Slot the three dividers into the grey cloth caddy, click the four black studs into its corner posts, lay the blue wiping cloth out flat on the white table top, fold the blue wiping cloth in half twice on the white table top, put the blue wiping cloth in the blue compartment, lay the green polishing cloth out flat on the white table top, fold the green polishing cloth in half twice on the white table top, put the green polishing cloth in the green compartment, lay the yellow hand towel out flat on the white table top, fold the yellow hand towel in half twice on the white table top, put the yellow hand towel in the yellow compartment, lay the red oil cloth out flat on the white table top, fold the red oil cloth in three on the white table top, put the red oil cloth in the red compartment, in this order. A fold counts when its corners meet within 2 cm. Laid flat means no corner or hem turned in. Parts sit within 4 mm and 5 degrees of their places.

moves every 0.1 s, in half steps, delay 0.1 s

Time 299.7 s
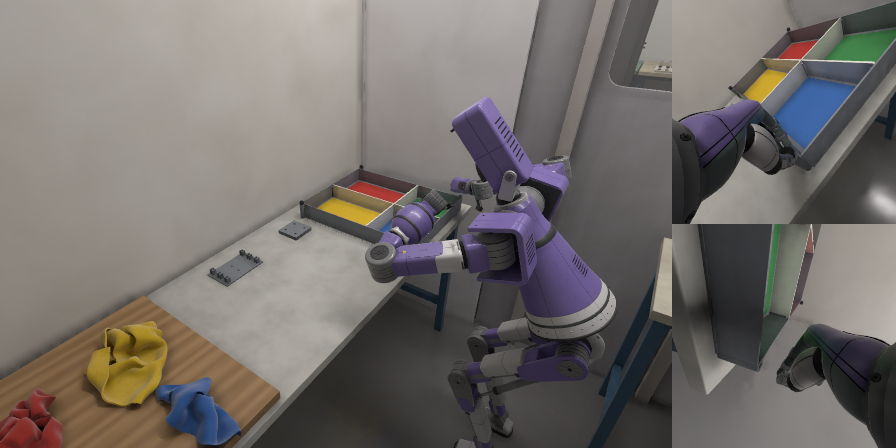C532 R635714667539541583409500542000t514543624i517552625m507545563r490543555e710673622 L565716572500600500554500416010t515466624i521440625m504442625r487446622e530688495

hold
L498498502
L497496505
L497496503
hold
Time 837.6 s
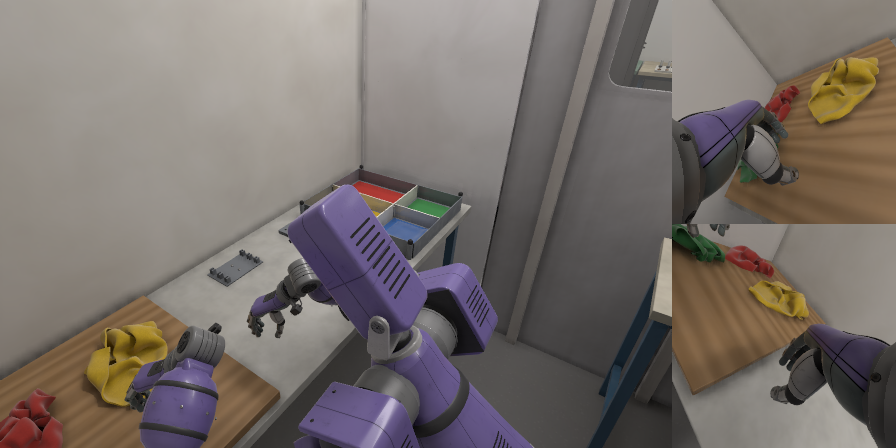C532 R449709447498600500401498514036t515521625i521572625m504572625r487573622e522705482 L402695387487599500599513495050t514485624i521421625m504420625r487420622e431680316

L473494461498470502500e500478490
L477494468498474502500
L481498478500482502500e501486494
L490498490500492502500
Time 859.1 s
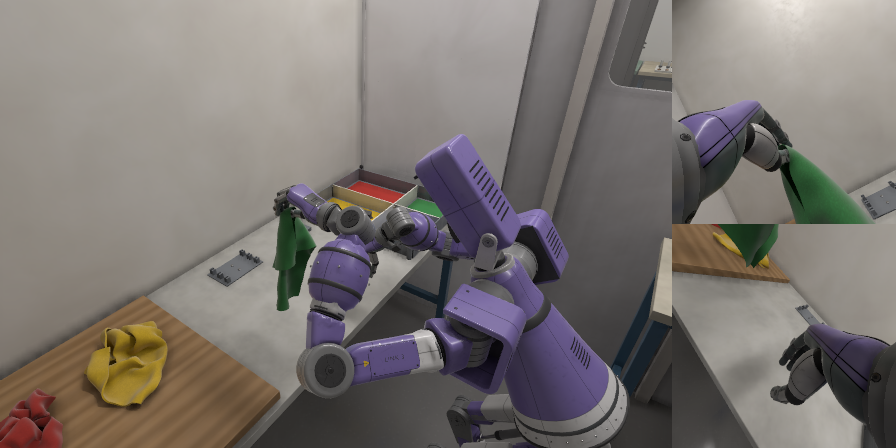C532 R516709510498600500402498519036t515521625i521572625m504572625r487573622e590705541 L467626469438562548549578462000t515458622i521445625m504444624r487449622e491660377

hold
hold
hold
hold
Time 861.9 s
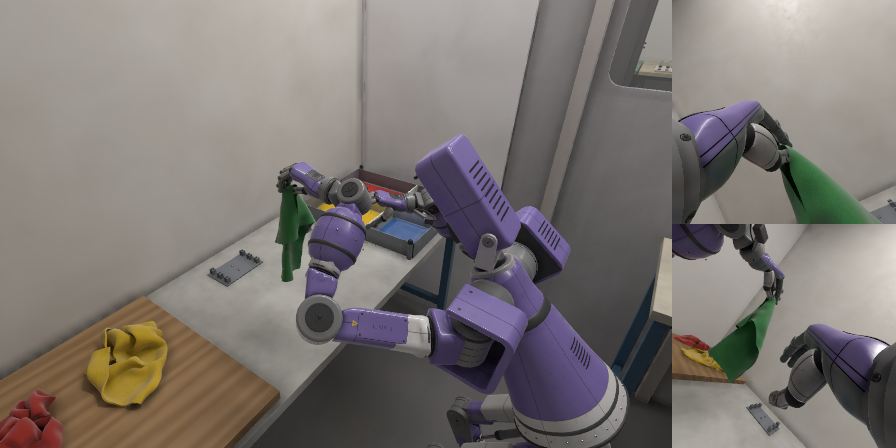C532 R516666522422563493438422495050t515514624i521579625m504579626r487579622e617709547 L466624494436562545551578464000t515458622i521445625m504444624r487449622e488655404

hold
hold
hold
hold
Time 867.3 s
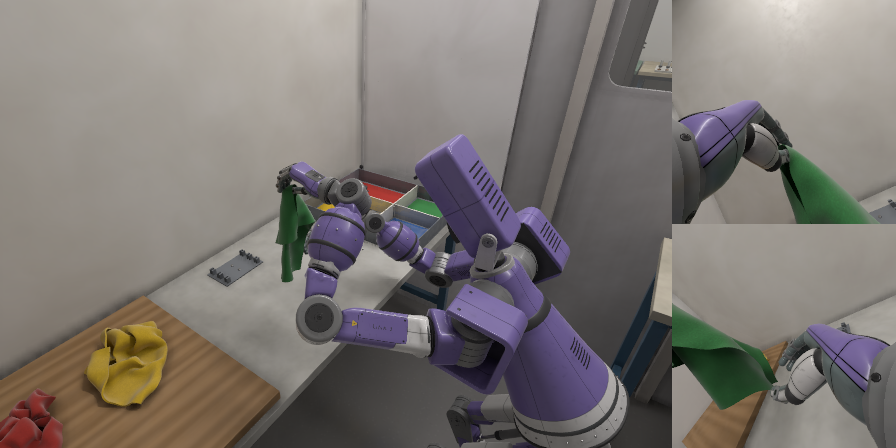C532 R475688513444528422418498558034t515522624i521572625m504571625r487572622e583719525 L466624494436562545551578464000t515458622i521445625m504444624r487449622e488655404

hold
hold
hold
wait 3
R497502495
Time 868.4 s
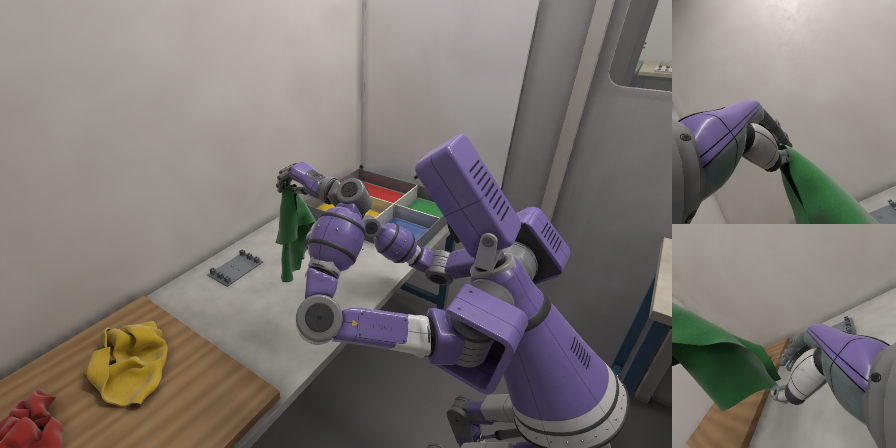C532 R472690510444527421418500558034t515522624i521572625m504571625r487572622e583717526 L466624494436562545551578464000t515458622i521445625m504444624r487449622e488655404

R481510471e495490507
R482510473
R482508475e491492498
R485506477
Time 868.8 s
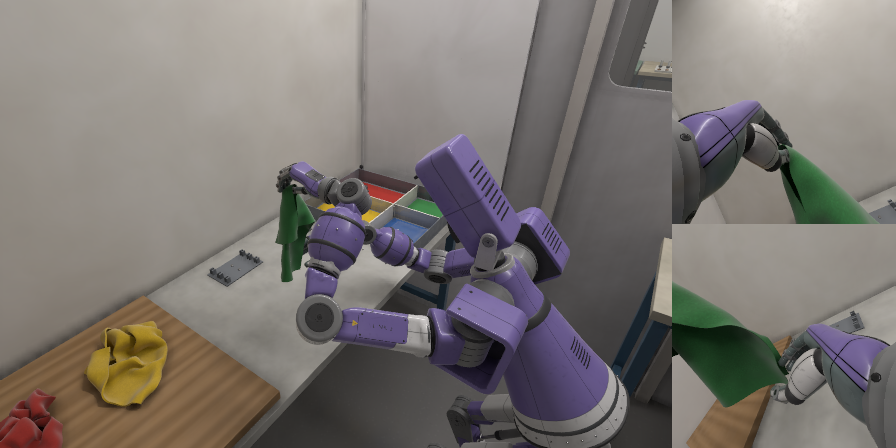C532 R468692503445526421418500558034t515522624i521572625m504571625r487572622e581716526 L466624494436562545551578464000t515458622i521445625m504444624r487449622e488655404

R488504484e495492505
R493502489
hold
hold
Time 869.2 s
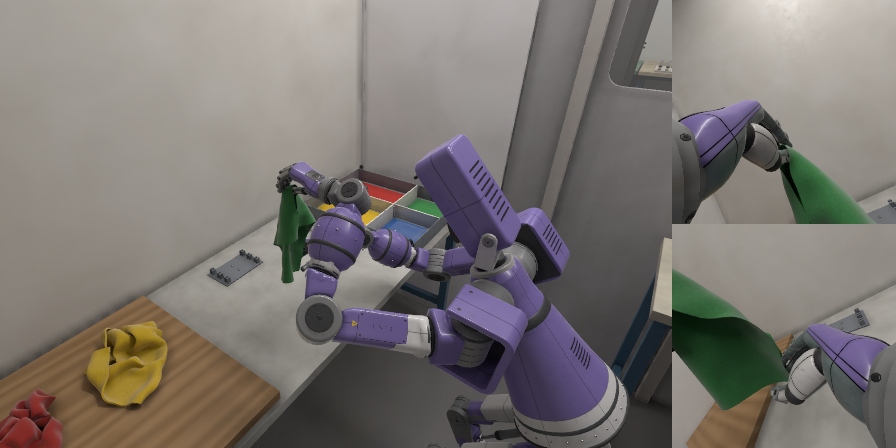C532 R466692500444526421418500558034t515522624i521572625m504571625r487572622e580715527 L466624494436562545551578464000t515458622i521445625m504444624r487449622e488655404

hold
hold
hold
hold
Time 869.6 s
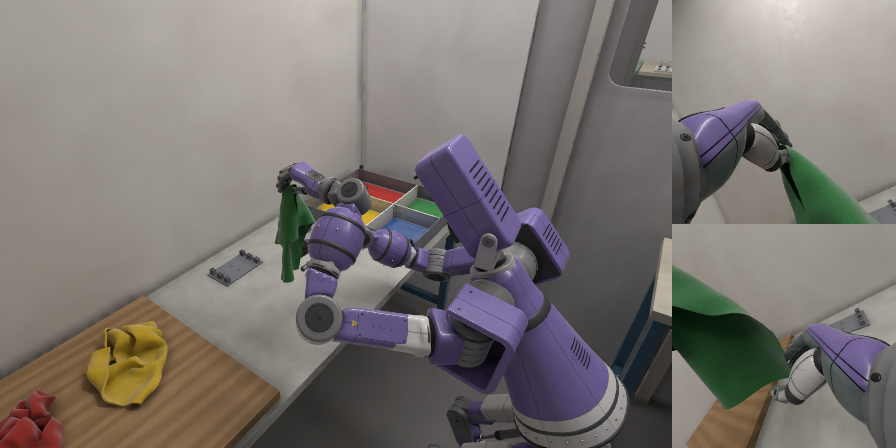C532 R466692500444526421418500558034t515522624i521572625m504571625r487572622e580715526 L466624494436562545551578464000t515458622i521445625m504444624r487449622e488655404

hold
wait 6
Ri500499500r500495500
R500500502t500505499i500497499m500498499r500494500
Rt500502500i500498500m500497500r500498500
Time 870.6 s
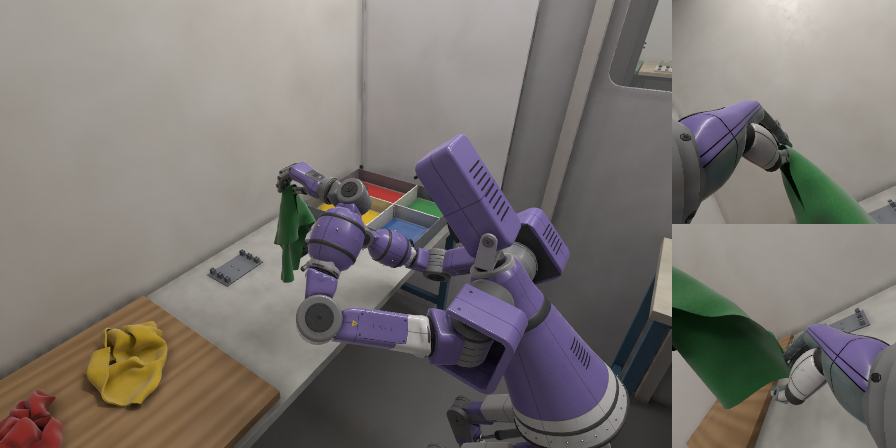C532 R466692500444526421418500558034t515522624i521571625m504571625r487571622e580715526 L466624494436562545551578464000t515458622i521445625m504444624r487449622e488655404

Rt500503500i500498500m500499500r500497500
Rt501508498i500495499m500498499
Rt500501500i500499500m500499500r500499500
R498498500t500504500i500498500m500498500r500497500
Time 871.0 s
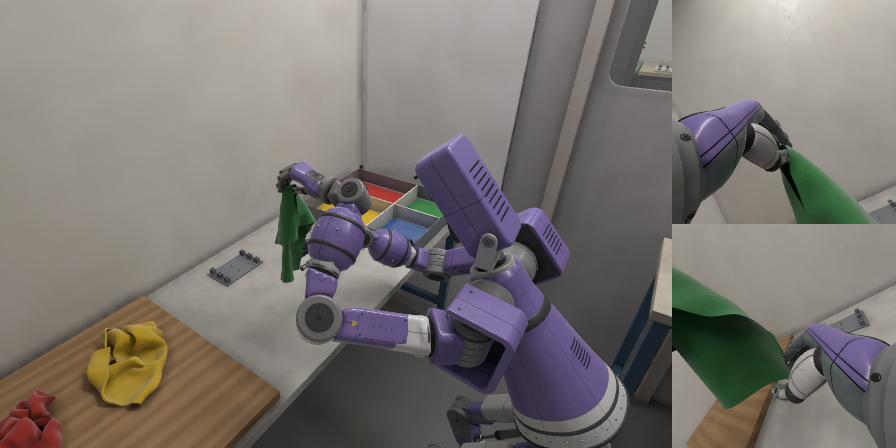C532 R466692501444526421418500558027t515527624i521568625m504569625r487566622e580715527 L466624494436562545551578464000t515458622i521445625m504444624r487449622e488655404

Rt499497501i500501501m500499501r500499500
Rt500499500m500500501r500498500
Rt500506498i500496499m500498499r500498500
Rt500501501i500498500m500497500r500501500
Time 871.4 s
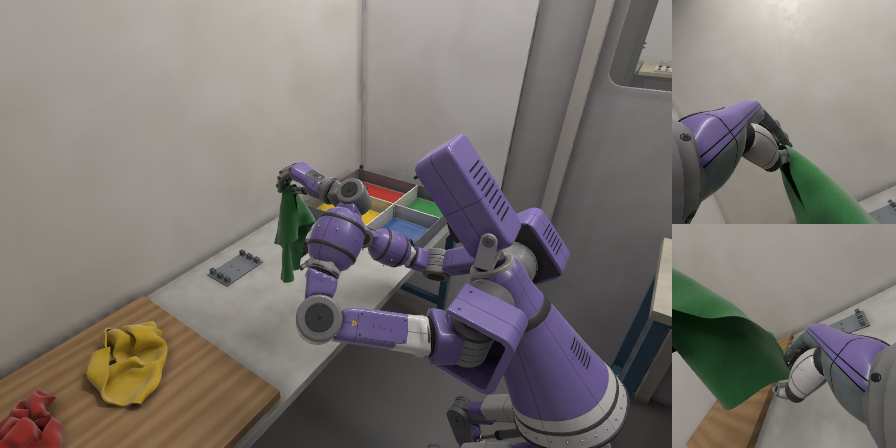C532 R466692501444526421418500558025t515528624i521567625m504568626r487564622e580714527 L466624494436562545551578464000t515458622i521445625m504444624r487449622e488655404

Rt500503500i500498500m500498500r500498500
Rt500507498i500495499m500497499r500497500
Rt500499500i500499500m500499500r500501500
Rt500498501m500499500r500499500
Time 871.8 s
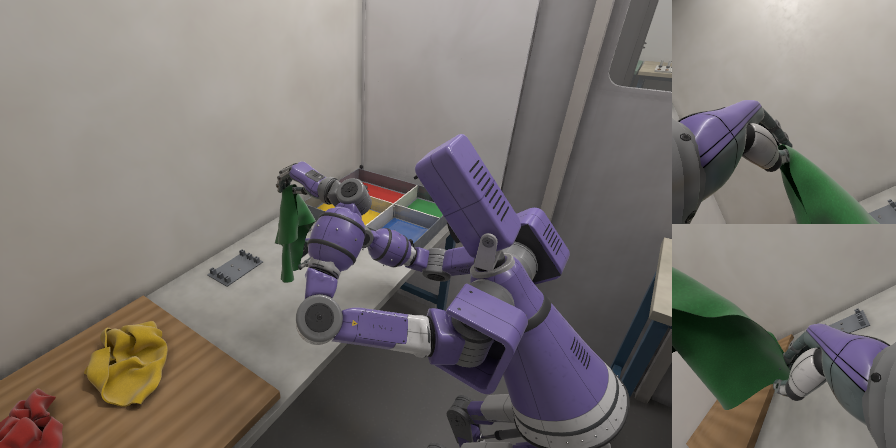C532 R466692501444526421418500558014t515534623i521562625m504564625r487562622e580714527 L466624494436562545551578464000t515458622i521445625m504444624r487449622e488655404

R498498500t500499501i500501500r500498500
Rt500499501i500499500m500498500r500499500
Rt500502500m500499500r500497500
Rt501508498i500495499m500497499
Rt500501500i500501500m500500501r500499500
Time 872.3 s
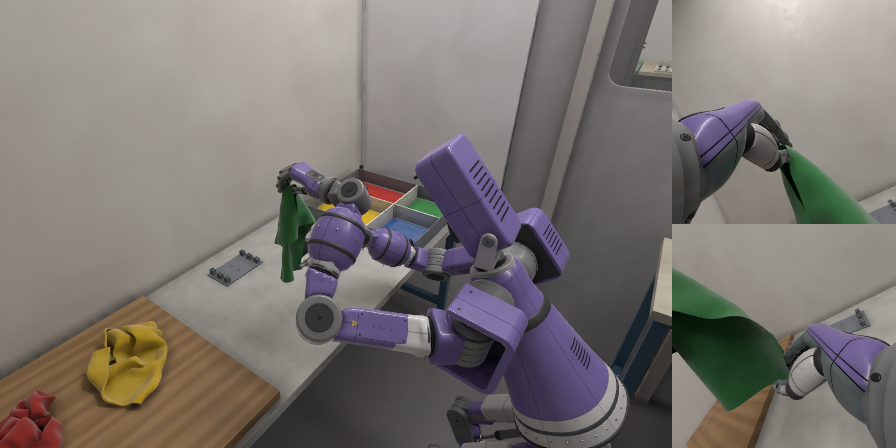C532 R466692501444526421418500558016t515531624i521562625m504563625r487561622e580714527 L466624494436562545551578464000t515458622i521445625m504444624r487449622e488655404

Rt500505499i500498500m500498500r500498500
Rt499496501i500501501r500502500
Rt499501501i500497501m500495500r500499500
R500498500t500499500i500501500m500499500r500497500
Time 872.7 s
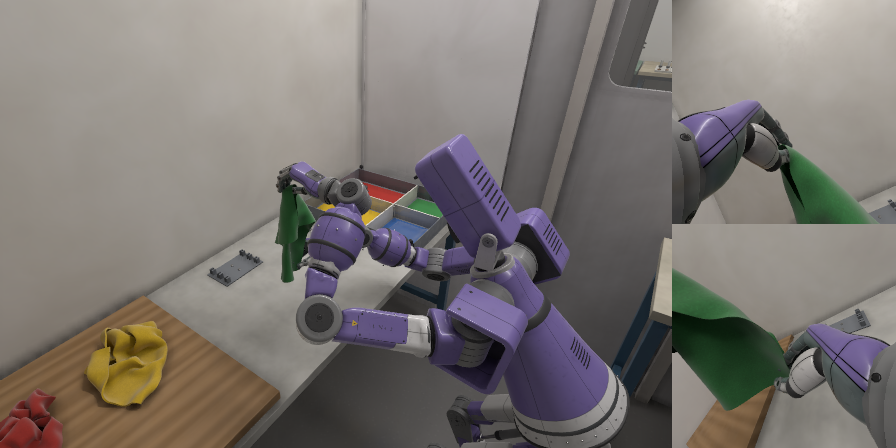C532 R466692501444526421418500558010t515536623i521561625m504561625r487559622e580714527 L466624494436562545551578464000t515458622i521445625m504444624r487449622e488655404

Rt501507498i500497498m500498499
Rt500501500i500498500m500499500r500498500
Rt500505499i500495500m500498500r500497500
R498500500t499497501i500502501r500497500
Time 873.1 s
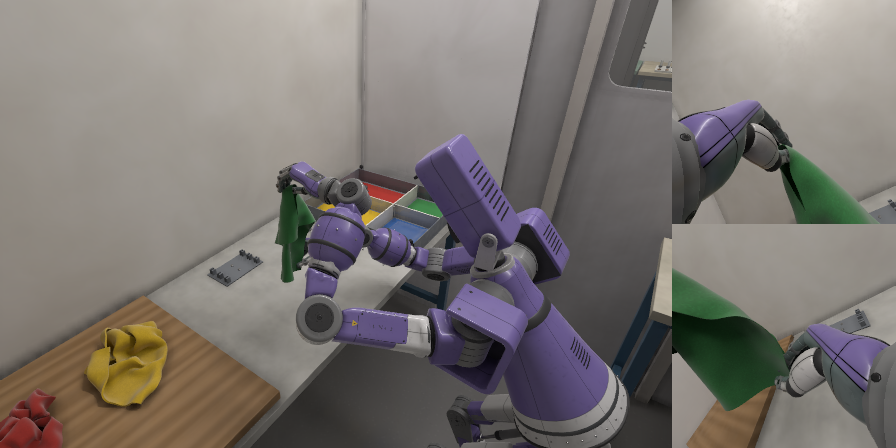C532 R466691501444526421418500558005t516538623i521558624m504559625r487556622e580714527 L466624494436562545551578464000t515458622i521445625m504444624r487449622e488655404

Rt500502501i500497500m500495500r500494500
R498500502i500496500r500494500
Rt500503500i500495500m500495500r500494499
R500500500t500505500i500495500m500495500
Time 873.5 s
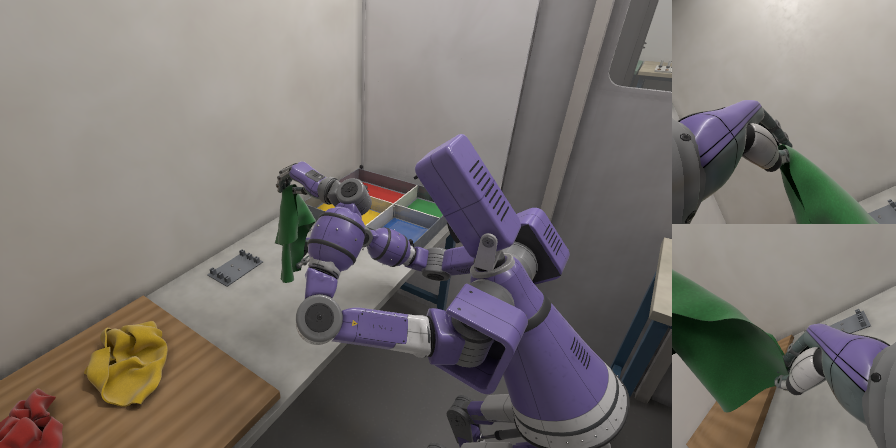C532 R465691501444526421418500558002t515539624i521556625m504554625r487551622e579714527 L466624494436562545551578464000t515458622i521445625m504444624r487449622e488655404

Rt500505500i500495500m500495500
Rt500506500i500494499m500495500r500499500
R500500500m500498499
Rt500512496i500492497m500495497
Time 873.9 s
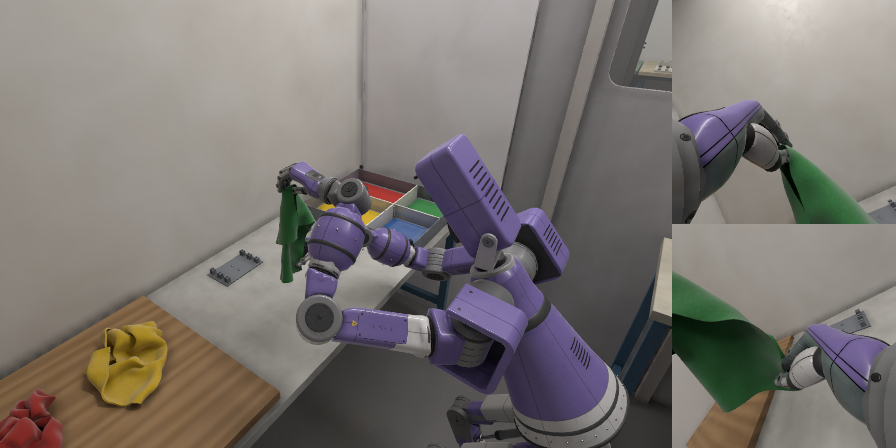C532 R465691501444526421418500558000t515539626i521553626m504551627r487547621e579714527 L466624494436562545551578464000t515458622i521445625m504444624r487449622e488655404

Rt501519493i499489496m501493496
Rt502522491i498487495m501491496
Ri498487495
hold
hold
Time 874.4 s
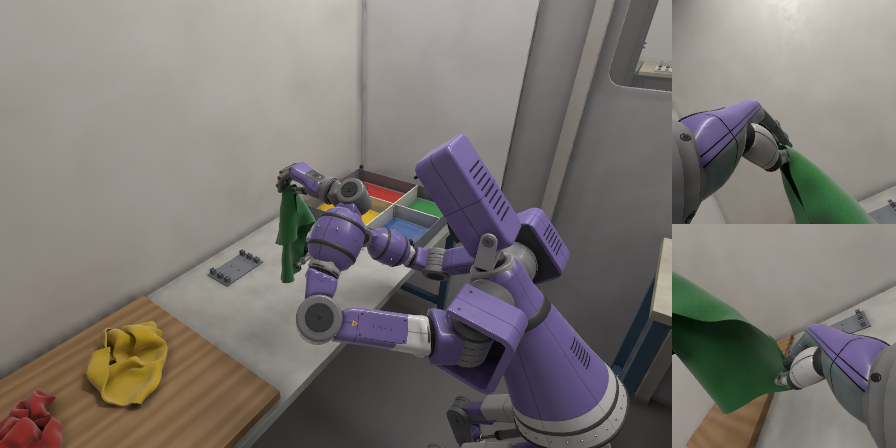C532 R465691501444526421418500558000t515540625i520552626m504551626r487547621e579714527 L466624494436562545551578464000t515458622i521445625m504444624r487449622e488655404

hold
hold
hold
hold
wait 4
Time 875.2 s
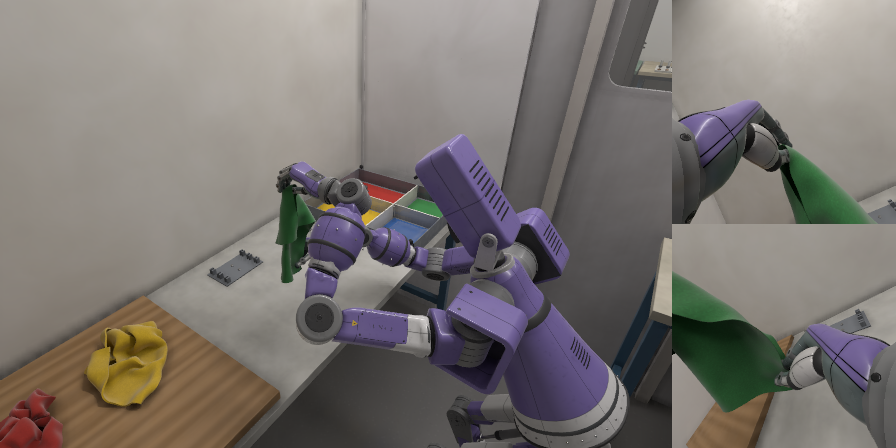C532 R465691501444526421418500558000t515540625i521552626m503551626r487547621e579714527 L466624494436562545551578464000t515458622i521445625m504444624r487449622e488655404

hold
hold
hold
hold
